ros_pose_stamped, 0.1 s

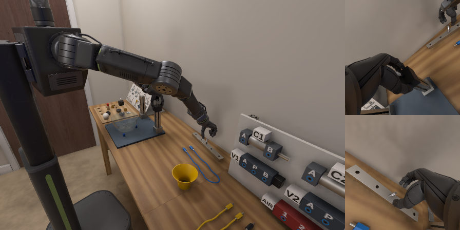R 587 -441 70, 0 0 -100, 93 -37 0, 42, tips 12 12 105, 20 66 105, 5 67 106, -8 34 55, -18 33 50. L 495 -127 182, 1 -2 -100, -97 24 -1, 38, tips 13 -11 105, 20 -62 106, 5 -62 105, -9 -35 47, -18 -35 42. Base. Camera -139 -853 590, 65 62 -44, 69 -72 2
right_pose: {position: {x: 0.5873, y: -0.4407, z: 0.0703}, orientation: {x: 0.828, y: 0.560, z: 0.000, w: 0.001}}
right_gripper: {position: 0.0421}
right_thumb: {thumb_x: 0.0124, thumb_y: 0.0121, thumb_z: 0.1047}
right_index: {index_x: 0.0196, index_y: 0.0665, index_z: 0.1055}
right_middle: {middle_x: 0.0050, middle_y: 0.0670, middle_z: 0.1056}
right_ring: {ring_x: -0.0080, ring_y: 0.0340, ring_z: 0.0552}
right_little: {little_x: -0.0180, little_y: 0.0328, little_z: 0.0501}
left_pose: {position: {x: 0.4951, y: -0.1274, z: 0.1821}, orientation: {x: 0.617, y: -0.787, z: 0.009, w: 0.001}}
left_gripper: {position: 0.0381}
left_thumb: {thumb_x: 0.0130, thumb_y: -0.0111, thumb_z: 0.1047}
left_index: {index_x: 0.0201, index_y: -0.0620, index_z: 0.1059}
left_middle: {middle_x: 0.0052, middle_y: -0.0618, middle_z: 0.1052}
left_ring: {ring_x: -0.0087, ring_y: -0.0355, ring_z: 0.0469}
left_little: {little_x: -0.0183, little_y: -0.0354, little_z: 0.0424}
base: {forward: 0.0000, left: 0.0000, turn_left: 0.000}

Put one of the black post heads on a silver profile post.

right_pose: {position: {x: 0.5876, y: -0.4409, z: 0.0703}, orientation: {x: 0.829, y: 0.560, z: 0.000, w: 0.001}}
right_gripper: {position: 0.0423}
right_thumb: {thumb_x: 0.0124, thumb_y: 0.0123, thumb_z: 0.1047}
right_index: {index_x: 0.0194, index_y: 0.0671, index_z: 0.1054}
right_ring: {ring_x: -0.0081, ring_y: 0.0343, ring_z: 0.0548}
right_little: {little_x: -0.0173, little_y: 0.0329, little_z: 0.0493}
left_pose: {position: {x: 0.4949, y: -0.1272, z: 0.1800}, orientation: {x: 0.616, y: -0.787, z: 0.009, w: 0.001}}
left_gripper: {position: 0.0403}
left_thumb: {thumb_x: 0.0130, thumb_y: -0.0108, thumb_z: 0.1046}
left_index: {index_x: 0.0201, index_y: -0.0640, index_z: 0.1059}
left_middle: {middle_x: 0.0052, middle_y: -0.0638, middle_z: 0.1052}
left_ring: {ring_x: -0.0089, ring_y: -0.0357, ring_z: 0.0467}
left_little: {little_x: -0.0179, little_y: -0.0354, little_z: 0.0422}
base: {forward: -0.0001, left: 0.0001, turn_left: 0.000}
